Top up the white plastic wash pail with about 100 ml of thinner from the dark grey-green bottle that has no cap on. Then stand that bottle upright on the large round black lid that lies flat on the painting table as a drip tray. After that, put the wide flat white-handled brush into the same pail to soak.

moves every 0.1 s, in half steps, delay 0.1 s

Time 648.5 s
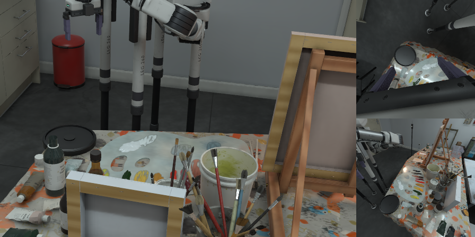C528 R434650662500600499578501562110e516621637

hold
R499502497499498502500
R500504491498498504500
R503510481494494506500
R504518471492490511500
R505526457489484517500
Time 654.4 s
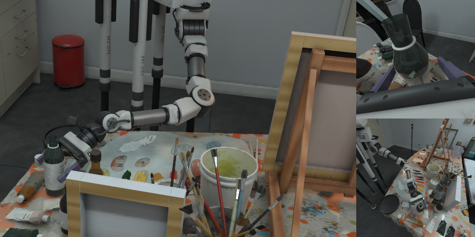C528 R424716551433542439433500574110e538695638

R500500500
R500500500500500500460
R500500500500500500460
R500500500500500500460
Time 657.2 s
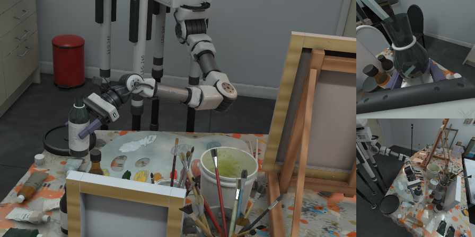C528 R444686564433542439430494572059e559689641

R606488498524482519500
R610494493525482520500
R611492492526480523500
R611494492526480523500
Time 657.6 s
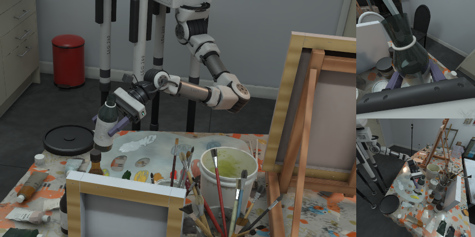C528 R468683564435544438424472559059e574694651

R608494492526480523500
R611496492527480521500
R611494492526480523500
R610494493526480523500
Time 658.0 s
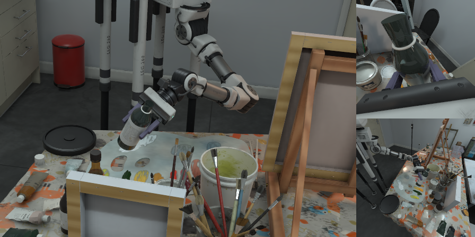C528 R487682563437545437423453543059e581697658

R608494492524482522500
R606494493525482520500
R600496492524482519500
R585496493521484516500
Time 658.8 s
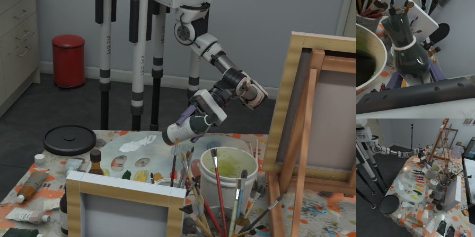C528 R524681560439548437433426509059e591698669

R504498500
hold
hold
R502500501504500505500
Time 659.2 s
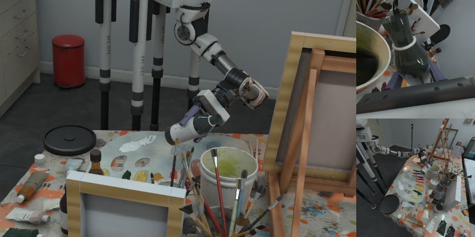C528 R526681560439548437434425507059e592699670

R504502500508500511500
R506506501511500517500
R508508502515500524500
R503506504519500528500
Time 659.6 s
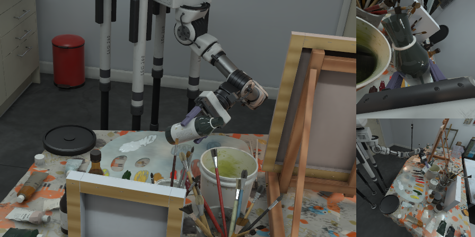C528 R527682560436547439439421503059e591700670

R497504505521500532500
R492500507520500531500
R493498505517500527500
R495498504514500521500
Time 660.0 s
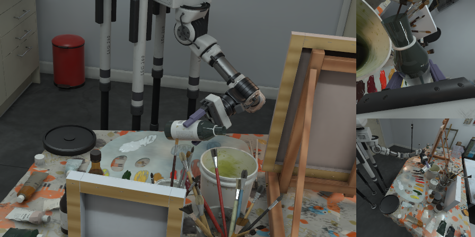C528 R527683561427540445457410492059e589703670

R496498503510500515500
R496498503508500511500
R497498501508500511500
R499500502506500510500
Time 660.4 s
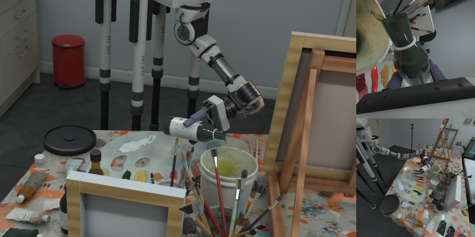C528 R526682562422536448468407484059e588705670

R499500502504500509500
R500498500503500506500
hold
hold
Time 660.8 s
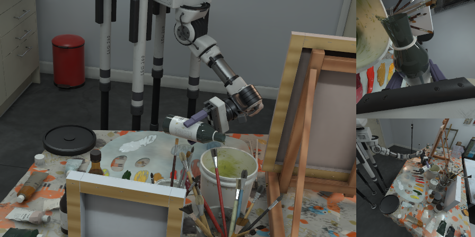C528 R525683562420532450474405481059e587706670

hold
hold
hold
hold
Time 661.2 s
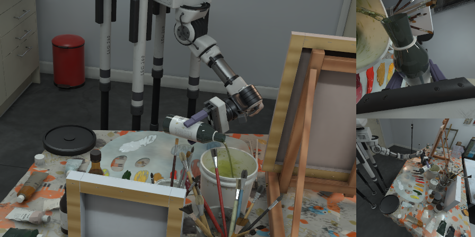C528 R525682562420533450474405480059e587706670

hold
hold
hold
hold
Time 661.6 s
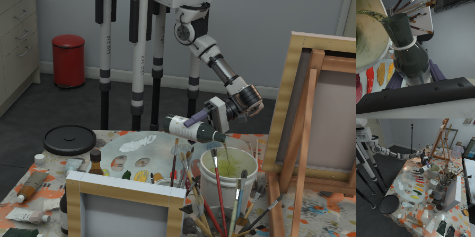C528 R526682562420533450474405480059e587706670

hold
hold
hold
R500498500502500501500
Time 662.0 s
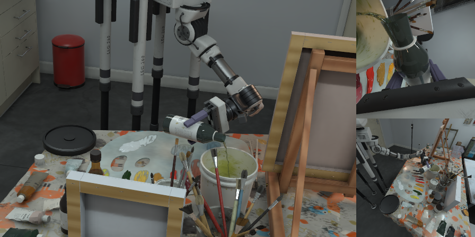C528 R526682562420533450474405481059e587706670

R500498500503500504500
R500498500503500504500
R499500502503500504500
R501500503503500504500
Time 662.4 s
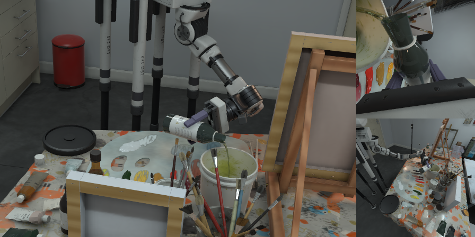C528 R525682562419532450475405479059e587706670

R502498501502500505500
R501498498502500505500
R500498500503500504500
R499500502503500504500
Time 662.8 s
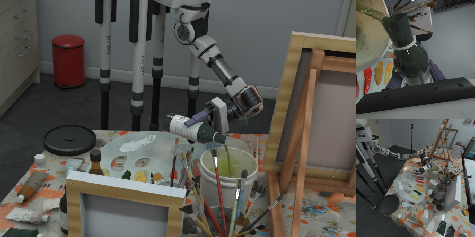C528 R525682562418530451479405478059e586706670

R500498500503500504500
hold
hold
hold
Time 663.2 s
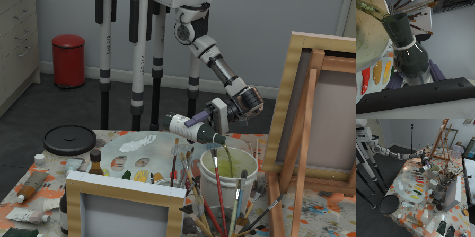C528 R525682562418529451480405476059e586706670

hold
hold
hold
hold
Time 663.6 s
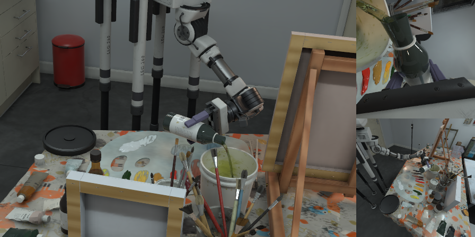C528 R525682562418529451480405476059e586706670

hold
hold
hold
hold
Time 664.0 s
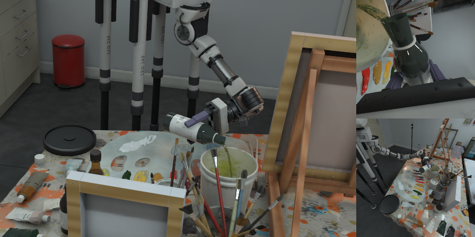C528 R525682562418529451480405476059e586706670

hold
hold
hold
hold
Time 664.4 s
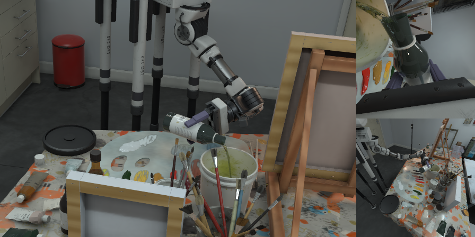C528 R525682562418529451480405476059e586706670

hold
R500500500499500497500
R502500501497500494500
R502500501492500489500
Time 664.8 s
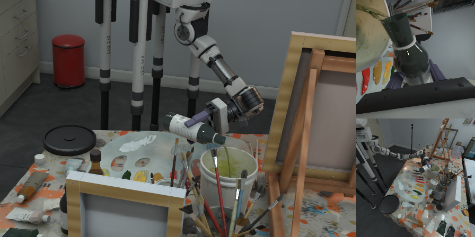C528 R525682562418530451480405476059e586706670

R503500499488500484500
R504500497485500478500
R504500497481500472500
R506500497479500468500
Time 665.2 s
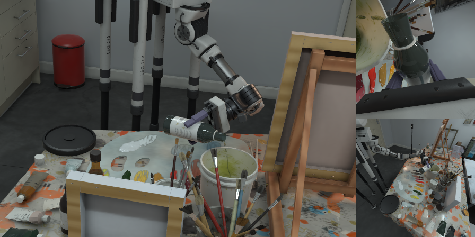C528 R526683562422535448469406484059e588705670

R509498496479500468500
R509498496479500468500
R506498497479502468500
R496498503477504472500
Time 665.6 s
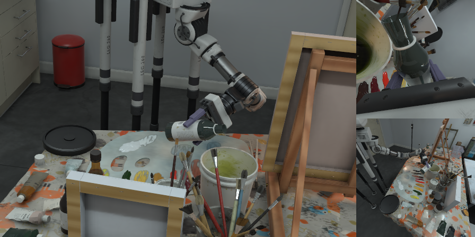C528 R527683561431544442448415497059e591701670

R481502510477508474500
R465504520477512476500
R451504528476516478500
R437504537475520480500
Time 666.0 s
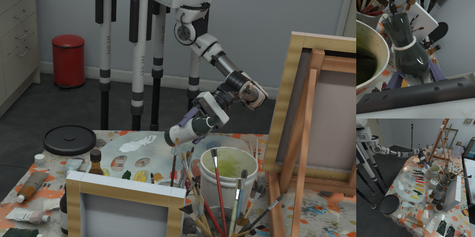C528 R523683563437547438431429516059e592701672

R429506544474522481500
R426508544474522481500
R426508544474522481500
R426506544475524482500e487516500
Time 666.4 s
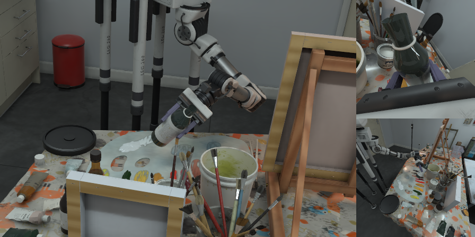C528 R509685572434544439426445539059e590704673

R428506545475524482500
R426508544474524481500
R426508544474522481500
R425508546474522481500
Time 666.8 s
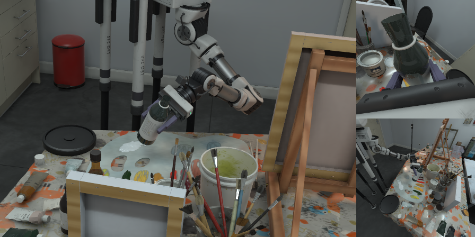C528 R494686581430542442428464560059e588707672

R427508547474524481500
R427508547475524482500
R425508546477524483500
R419510550481526485500
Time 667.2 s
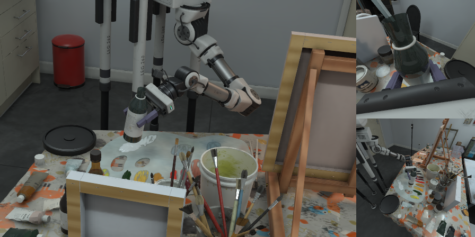C528 R480688589427542445435483574059e586707670

R417512553483528489500
R412514559488532493500
R406518561493536496500
R402518563498538499500
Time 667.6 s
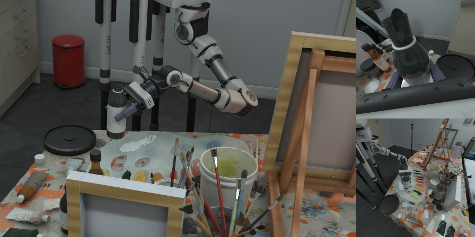C528 R463691600421542455450498587059e581706664

R402520565500540500500
R402518568500540500500
R405518567500538500500
R409522565500536500500
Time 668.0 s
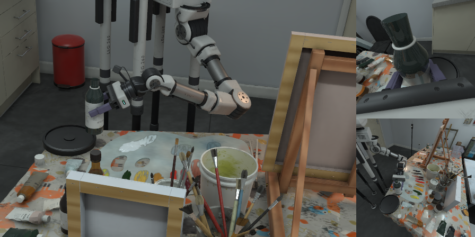C528 R440695615411542481479500598059e570703654

R416526559500534500500
R432532547499528502500
R449536536499522502500
R469540524500514500500
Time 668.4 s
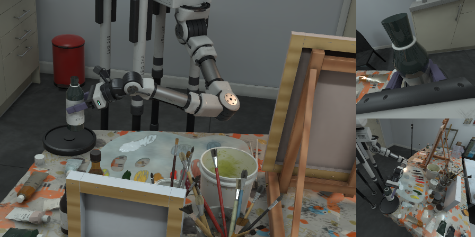C528 R425700625409542500500500600059e562703649

R483540514500508500500
R495534504
R499526502
R500516500
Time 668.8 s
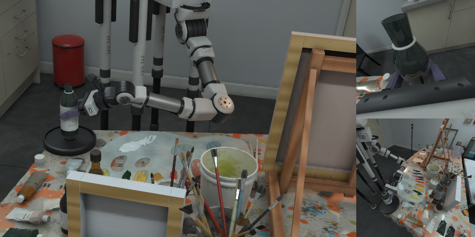C528 R421709628409542506507500600059e558707650

R501508498
hold
hold
hold
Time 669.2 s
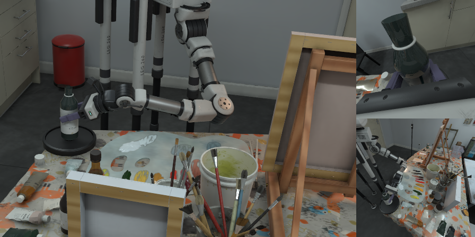C528 R421711628409542506507500600059e558707651

R500500500500500500539
hold
hold
hold
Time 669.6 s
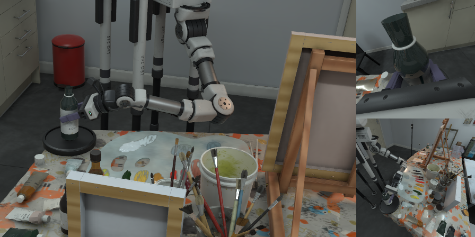C528 R421711628409542506507500600059e558707651

hold
hold
hold
hold
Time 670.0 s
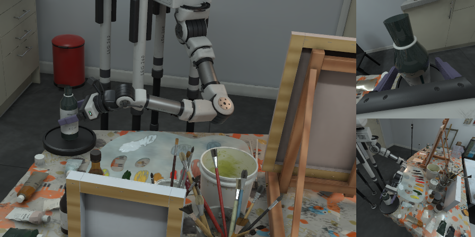C528 R421711628409542506507500600098e558707651

hold
hold
R507496499
R516490500
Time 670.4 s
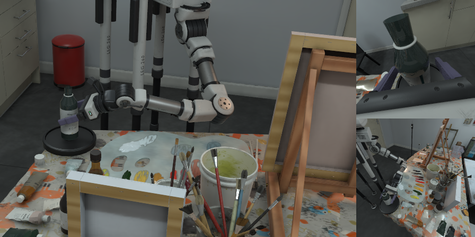C528 R421711628409542506507500600098e558707651

R530480498
R545474497
R565466494501496498500
R577462491501492498500
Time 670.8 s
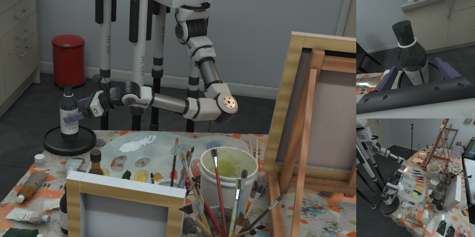C528 R427707628409542506507500600098e563706652

R586462487500486500500
R589468482500478500500
R593474479503470499500
R595478476503466499460
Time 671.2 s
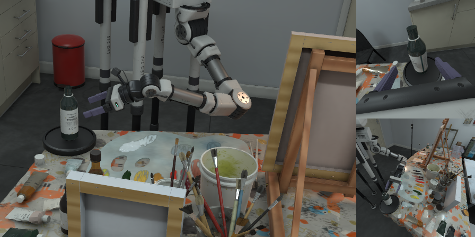C528 R446699625410542494493500600098e580704662

R600482474501464498460
R603486473502462496460e555512575
R607488474504462497500
R611490471503462499500
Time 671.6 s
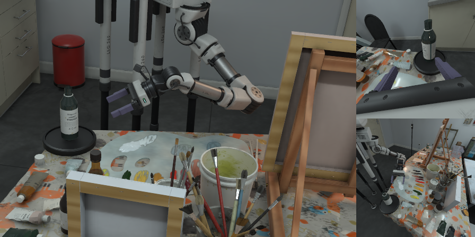C528 R467696620415544471467499595092e592706677

R614494470501462498467
R614496470501464498500
R615498468501466498500
R615500467501468498500
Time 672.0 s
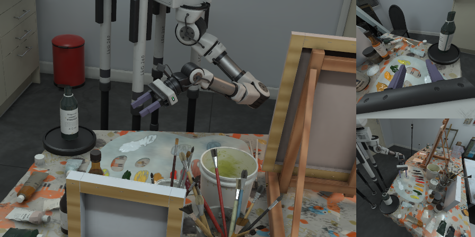C528 R488694614424544453446498584052e598707691

R615504471503468499500
R617506476503468499500
R618506484501468498500
R618508488502470496500
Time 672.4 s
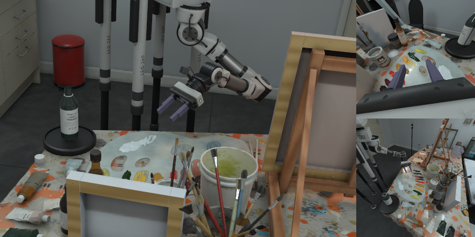C528 R515695608439546435427497568052e603708711

R617512497502470496500
R619514502501470498500
R618514509501470498500
R617516515503470499500
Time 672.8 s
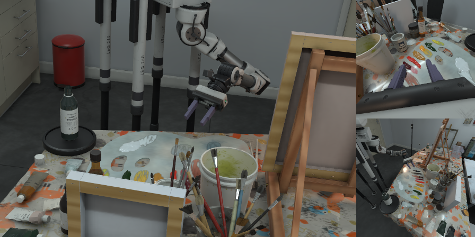C528 R539697608454547424414498551052e603708728

R616518521503470499500
R615520527501470498500
R612522533501470498500
R612524537501470498500
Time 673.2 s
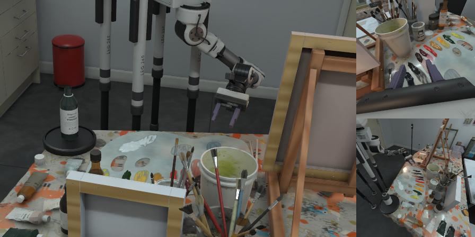C528 R563701613472548417405498531052e598709744

R610528541503470499500
R610530541503470499500
R607532542501470498500e459512555
R604536542501470498500e457512550
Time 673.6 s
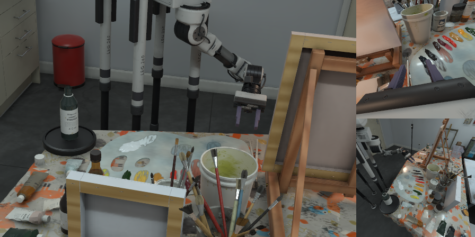C528 R583706620488549414401498513052e593710755

R602538543503472499500e459512542
R596536540503474499500
R583532535501476498500
R566528529501480498500
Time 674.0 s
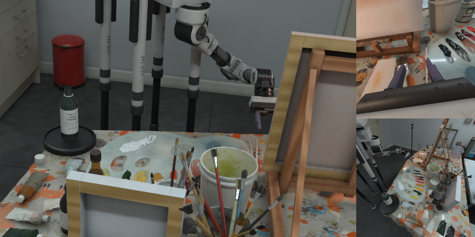C528 R604713629505549413400499493052e584712764

R546518520501488498500
R530510512501492498500
R513504505
R504502502
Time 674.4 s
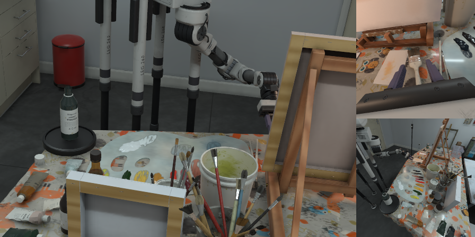C528 R614717633515550414401500483052e581713767

hold
hold
R500508500
R501518498
